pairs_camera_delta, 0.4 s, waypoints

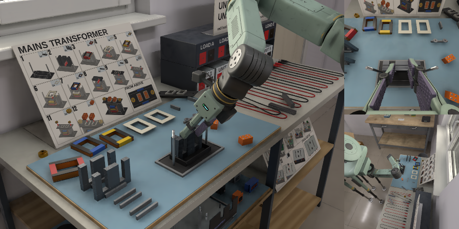R 49 36 876, -43 55 72, 68 -33 66, 31. Base. Camera 512, 0 -90 -44

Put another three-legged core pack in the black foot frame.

rotation rx=+0.0 ry=-0.4 rz=-0.2 grip=+15 | base forward=+0 left=+0 turn_left=+0.0
